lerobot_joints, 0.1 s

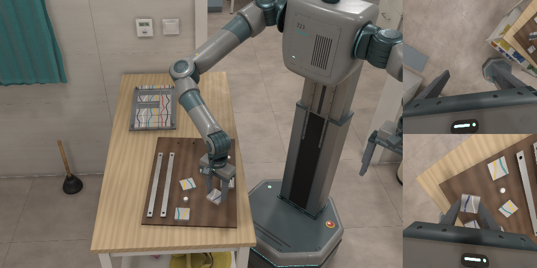R joints 66 18 -93 85 -112 77 -116, 600 -39 77, 1 0 -100, 10 -99 0, 54. L joints 86 67 -61 100 93 -115 33, 539 489 476, 0 0 -100, 0 -100 0, 128. Torso joints 894. Base. Camera 1397 626 1262, -56 -52 -65, -68 73 0
{"right_j1.pos": 66.5, "right_j2.pos": 17.7, "right_j3.pos": -93.4, "right_j4.pos": 84.6, "right_j5.pos": -112.3, "right_j6.pos": 77.3, "right_j7.pos": -115.9, "right_grip.pos": 42, "left_j1.pos": 86.0, "left_j2.pos": 67.4, "left_j3.pos": -60.7, "left_j4.pos": 100.2, "left_j5.pos": 93.2, "left_j6.pos": -115.4, "left_j7.pos": 33.1, "left_grip.pos": 100, "t1.pos": 893.9, "forward.pos": 0.0, "left.pos": 0.0, "turn_left.pos": 0.0}

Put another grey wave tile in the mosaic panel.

{"right_j1.pos": 64.7, "right_j2.pos": 28.3, "right_j3.pos": -92.1, "right_j4.pos": 94.7, "right_j5.pos": -114.0, "right_j6.pos": 78.3, "right_j7.pos": -100.5, "right_grip.pos": 36, "left_j1.pos": 86.0, "left_j2.pos": 67.5, "left_j3.pos": -60.7, "left_j4.pos": 100.2, "left_j5.pos": 93.1, "left_j6.pos": -115.3, "left_j7.pos": 32.9, "left_grip.pos": 100, "t1.pos": 894.0, "forward.pos": 0.0, "left.pos": -0.1, "turn_left.pos": 0.0}
